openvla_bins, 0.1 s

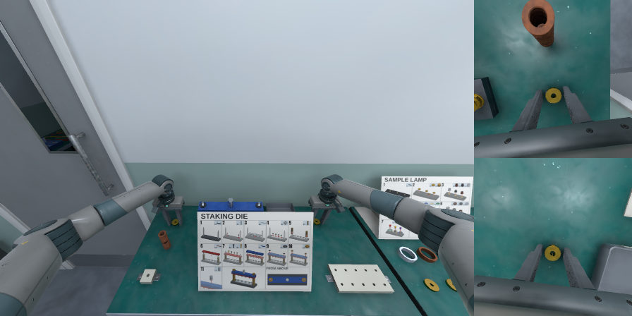R 411 328 846, 0 84 55, -100 0 -1, 47. L -317 329 841, 0 84 55, -100 1 0, 47. Base. Camera 1554, 0 -84 -55

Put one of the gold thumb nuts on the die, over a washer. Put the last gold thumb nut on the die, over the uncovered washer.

128 128 128 128 128 128 94 128 128 129 128 128 128 114 128 128 128
